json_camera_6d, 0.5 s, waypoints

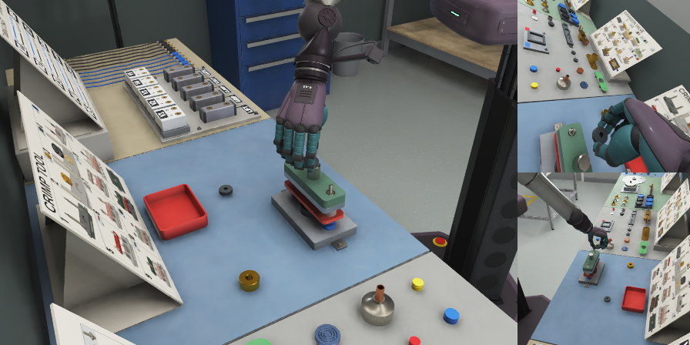R 92 -24 834, 4 83 56, -32 54 -78, 22, tips 14 28 124, 21 67 126, 4 64 125, -12 60 122, -28 61 109. Camera 1401, -4 -83 -56
{"arm": {"position": [0.092, -0.024, 0.834], "rotation": [0.946, 0.148, -0.287, -0.320, 0.539, -0.779], "gripper": 0.022, "thumb": [0.014, 0.028, 0.124], "index": [0.021, 0.067, 0.126], "middle": [0.004, 0.064, 0.125], "ring": [-0.012, 0.060, 0.122], "little": [-0.028, 0.061, 0.109]}}

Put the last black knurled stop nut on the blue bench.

{"arm": {"position": [0.002, 0.005, 0.890], "rotation": [0.748, 0.350, -0.564, -0.663, 0.444, -0.603], "gripper": 0.007, "thumb": [0.016, 0.040, 0.121], "index": [0.021, 0.058, 0.124], "middle": [0.004, 0.062, 0.124], "ring": [-0.012, 0.060, 0.122], "little": [-0.028, 0.061, 0.109]}}
